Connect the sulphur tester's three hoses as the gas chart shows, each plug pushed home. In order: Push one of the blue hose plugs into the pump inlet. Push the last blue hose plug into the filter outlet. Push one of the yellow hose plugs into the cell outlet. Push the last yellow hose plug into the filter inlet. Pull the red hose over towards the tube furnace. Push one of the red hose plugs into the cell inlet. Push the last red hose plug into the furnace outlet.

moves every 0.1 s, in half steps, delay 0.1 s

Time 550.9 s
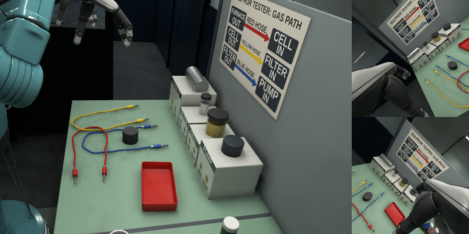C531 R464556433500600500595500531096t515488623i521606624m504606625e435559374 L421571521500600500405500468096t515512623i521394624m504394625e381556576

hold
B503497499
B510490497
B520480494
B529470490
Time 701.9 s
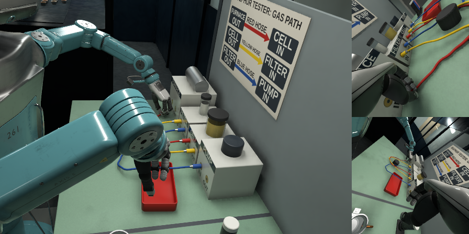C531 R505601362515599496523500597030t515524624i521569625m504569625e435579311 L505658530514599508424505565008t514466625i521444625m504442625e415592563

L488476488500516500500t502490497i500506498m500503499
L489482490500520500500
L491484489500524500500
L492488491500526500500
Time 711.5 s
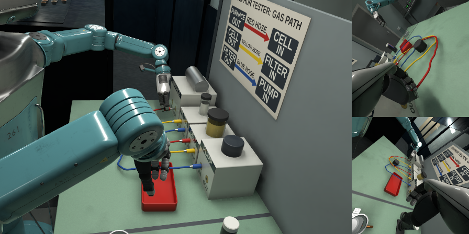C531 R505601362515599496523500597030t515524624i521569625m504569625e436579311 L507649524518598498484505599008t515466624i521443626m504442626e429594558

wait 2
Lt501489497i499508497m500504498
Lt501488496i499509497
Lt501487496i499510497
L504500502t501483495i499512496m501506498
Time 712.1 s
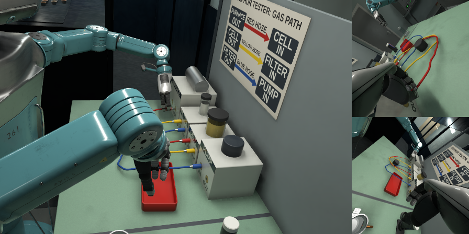C531 R505601362515599496523500597030t515524624i521569625m504569625e436579311 L508649524518598498484505599007t515465624i521443626m504442625e430594557

L508500502t501483494i499513495
L514500503t501483494
L515502505t501482494i499514495m500507497
L515502505
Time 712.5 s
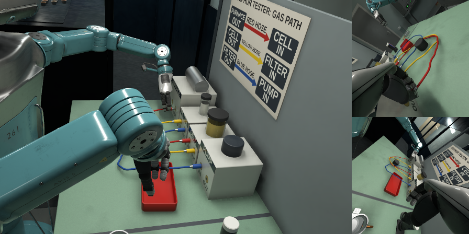C531 R505601362515599496523500597030t515524624i521569625m504569625e436579311 L509649524518598498484505599006t516464624i521443626m504442626e431595556

L518500506
L520500506
L520502506
L518502506
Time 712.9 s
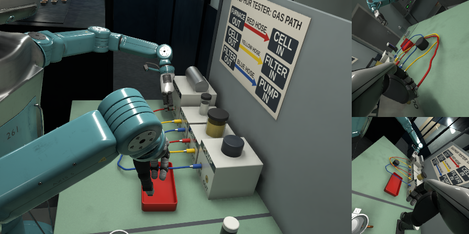C531 R504601361515599496523500597030t515524624i521569625m504569625e436579311 L511649525517598497485505599006t517464625i522443626m504442625e433595555

hold
L511502503
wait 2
L512502504
L515502505
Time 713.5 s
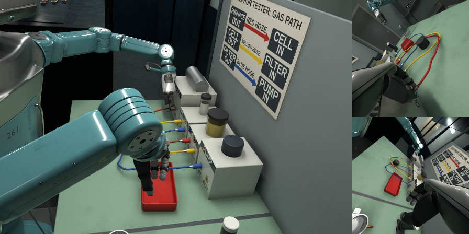C531 R504601361515599496523500597030t515524624i521569625m504569625e436579311 L512649525517598497485505599006t517464625i522443626m504442625e434595555

L516502504
L518502506
L518502506
L519502505
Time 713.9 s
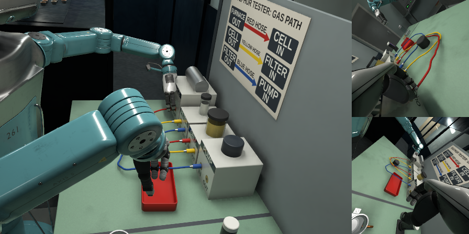C531 R504601361516599496523500597030t515524624i521569625m504569625e436579311 L513649525517599497485505599006t517464625i522443627m504442625e435595554

hold
L518502506
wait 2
L514502503
L508502502
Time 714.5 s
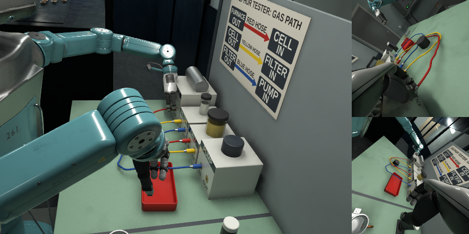C531 R504600361516599496523500597030t515524624i521569625m504569625e436579311 L513648525517599497485505599006t518464625i522442627m504442625e436595554

L503502501
L497502499
L495502499
L495502499500500500500
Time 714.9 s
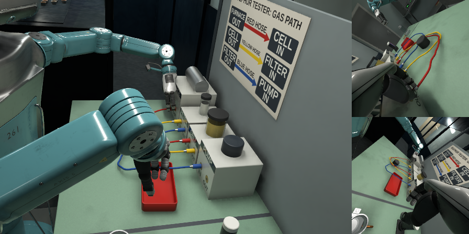C531 R505601362515599496523500597030t515524624i521569625m504569625e436579311 L513648525518598498485505599006t516464625i522443626m504443625e434595555

L495502499t501485494i499512495m501505498
Lt501486495i499512496
Lt501484495m500506498
Lt501482494i499513495
Lt502481493i499514494
Lt502483494i499511495m501505498
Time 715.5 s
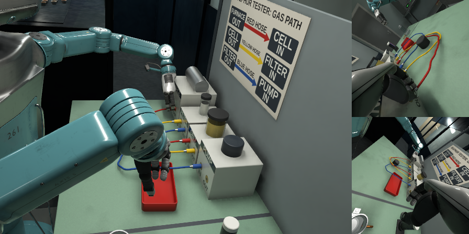C531 R505601362515599496523500597030t515524624i521569625m504569625e436579311 L512648525518598498484505599006t515465625i522444626m503443625e433595555

Lt501494497i499502498m501498499
Lt500506499i500491499m500491499
Lt500510500i500487500m500491500
Lt500511501i500488500m500491501
Lt500506500i500495500
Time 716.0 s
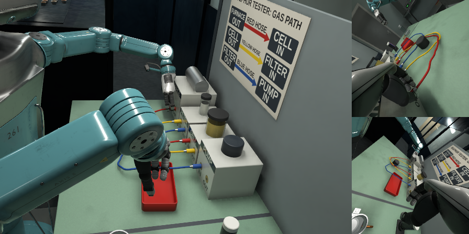C531 R505601362515599496523500597030t515524624i521569625m504569625e436579311 L512649525518598498485505599022t515471624i521434625m504435625e433595555

Lt500502500m500498500
hold
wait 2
L497488499
L495476499
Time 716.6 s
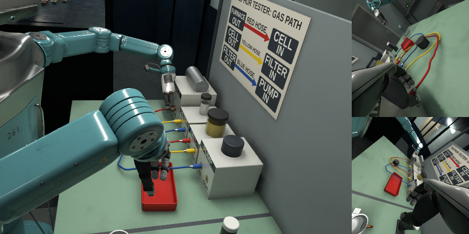C531 R505601362515599496523500597030t515524624i521569625m504569625e436579311 L512649525518598498485505599028t515475624i521431625m504432625e433595555

L490466499
L487460498
L483458499
L477460500
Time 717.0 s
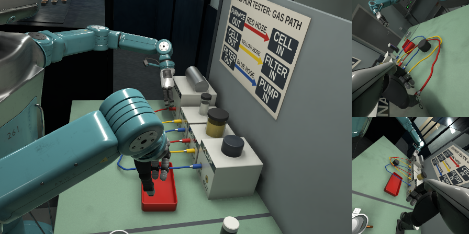C531 R505601362515599496523500597030t515524624i521569625m504569625e436579311 L509641524518598498485505599028t515475624i521431625m504432625e430593557

L474464504
L473468505
L473474505
L475480506
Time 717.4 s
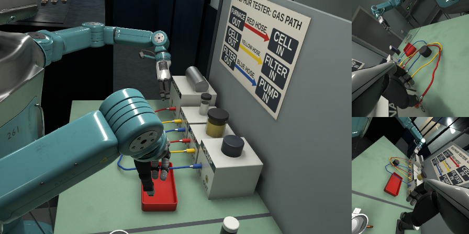C531 R505601362515599496523500597030t515524624i521569625m504569625e436579311 L504634525518598498485505599028t515475624i521431625m504432625e425590560

L485488502
hold
hold
hold
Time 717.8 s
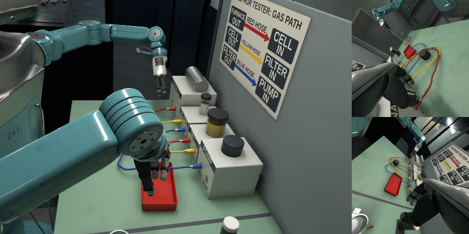C531 R505601362515599496523500597030t515524624i521569625m504569625e436579311 L501632526518598498485505599028t515475624i521431625m504432625e423590560

L491496505500492500500t500505500i500494500m500494500
L483490510500484500500t500511500i500489500m500488500
L476486515500478500500t500516500i500485500m500484500
L473484514500474500500t500518500i500483500m500483500
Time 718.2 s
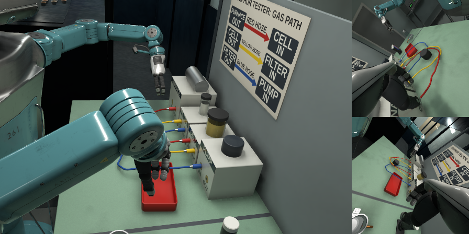C531 R505601362515599496523500597030t515524624i521569625m504569625e436579311 L498630527518598500475505597049t515485625i521421625m504420625e418589562

L470482516498468501500t500518500i500483500m500483500
L465478519498466501500t501515500i500483500m500483500
L464478522498464501500t500514499i500490500m500486500
L464478522500464500500i500495500
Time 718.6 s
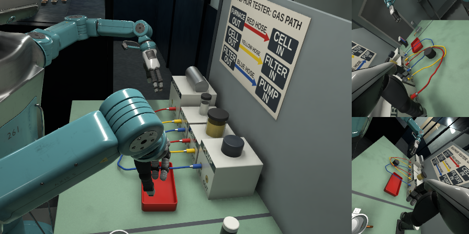C531 R505601362515599496523500597030t515524624i521569625m504569625e436579311 L491626531517598503453505588092t515506624i521399626m504399626e405587564

L466480521500464500500i500497499
L465480519498466501500e443498502
L467482518498468501500
L470484516500470500500
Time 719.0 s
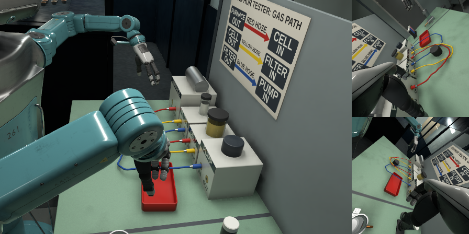C531 R505601362515599496523500597030t515524624i521569625m504569625e436579311 L484622536516599507432506573096t515510624i521400626m504396625e393586565

L476486515501476502500
L481488511499480503500
L488494507
L495498503500496500500
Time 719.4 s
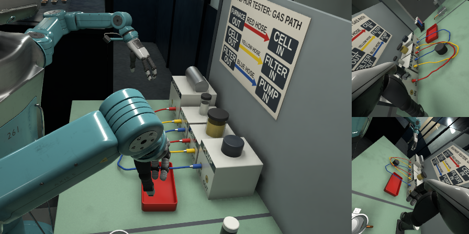C531 R505601362515599496523500597030t515524624i521569625m504569625e436579311 L480619538514599509422505563096t515510624i521400626m504396625e387585564

hold
hold
hold
hold
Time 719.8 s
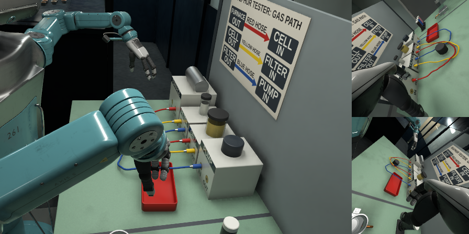C531 R505601362515599496523500597030t515524624i521569625m504569625e436579311 L480619538514599509422505562096t515510624i521400626m504396625e387585564

hold
hold
hold
hold
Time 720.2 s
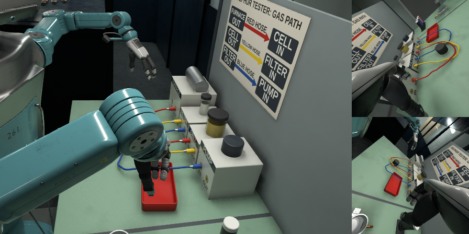C531 R505601362515599496523500597030t515524624i521569625m504569625e436579311 L480619538514599509422505562096t515510624i521400626m504396625e387585564

done
